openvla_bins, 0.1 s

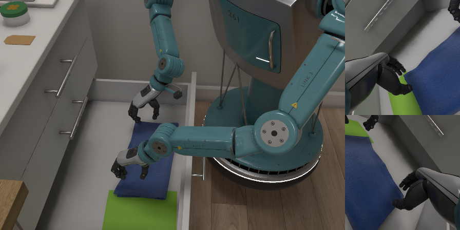R -92 11 1218, 6 70 72, -97 20 -12, 40, tips 15 19 124, 21 75 126, 4 74 125. L -118 178 1032, 1 71 71, 99 11 -13, 41, tips 15 -19 124, 21 -74 125, 4 -75 125. Camera 1227, -1 -71 -71

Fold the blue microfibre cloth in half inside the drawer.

130 128 128 128 119 119 107 128 128 128 128 128 128 128 128 128 135 124 116 128 132 132 109 128 128 128 128 128 128 128 128 128
